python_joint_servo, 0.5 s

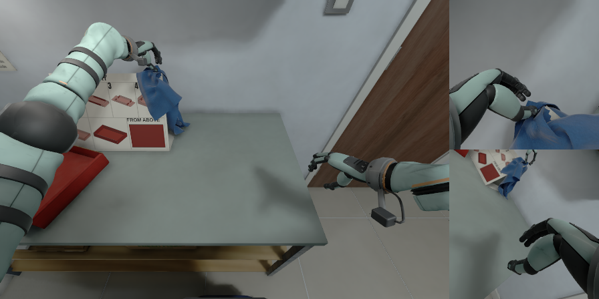R joints 108 108 -112 144 48 -32 69, 424 -242 951, 23 12 -97, 84 48 26, 39, tips 13 14 105, 18 65 105, 4 66 105. L joints 95 36 -38 23 89 -47 -7, 828 246 1069, 44 -13 -89, -86 24 -46, 20, tips 13 -23 105, 17 -55 105, 3 -56 105. Torso joints 195. Base. Head 0 36. Camera 178 -1 1314, 68 0 -73, 0 -100 0
right.servo_j([1.888, 1.879, -1.948, 2.518, 0.836, -0.553, 1.212])
right.gripper.move(0.039)
right.move_thumb(0.013, 0.014, 0.105)
right.move_index(0.018, 0.065, 0.105)
right.move_middle(0.004, 0.066, 0.105)
left.servo_j([1.659, 0.630, -0.672, 0.409, 1.548, -0.815, -0.125])
left.gripper.move(0.020)
left.move_thumb(0.013, -0.023, 0.105)
left.move_index(0.017, -0.055, 0.105)
left.move_middle(0.003, -0.056, 0.105)
torso.move(0.195)
base.move(0.000, 0.000, 0.000)
head.move(0.001, 0.629)

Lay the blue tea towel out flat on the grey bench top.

right.move_thumb(0.013, 0.013, 0.105)
left.servo_j([1.649, 0.642, -0.674, 0.435, 1.543, -0.819, -0.108])
left.gripper.move(0.019)
left.move_index(0.017, -0.056, 0.106)
head.move(0.003, 0.631)
